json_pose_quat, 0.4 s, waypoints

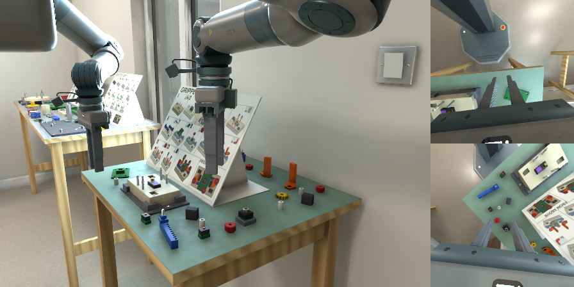R 382 -240 144, 0 -1 -100, 73 68 -1, 50. L 239 162 56, 0 0 -100, -5 100 0, 28. Base. Camera -1 -801 367, 55 80 -25, 83 -56 0
{"right": {"position": [0.382, -0.240, 0.144], "rotation": [0.001, 0.399, 0.917, -0.004], "gripper": 0.050}, "left": {"position": [0.239, 0.162, 0.056], "rotation": [0.000, 0.023, -1.000, 0.000], "gripper": 0.028}, "base": [0.000, 0.000, 0.000]}

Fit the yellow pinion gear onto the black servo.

{"right": {"position": [0.420, -0.263, 0.152], "rotation": [0.002, 0.683, 0.730, -0.006]}}
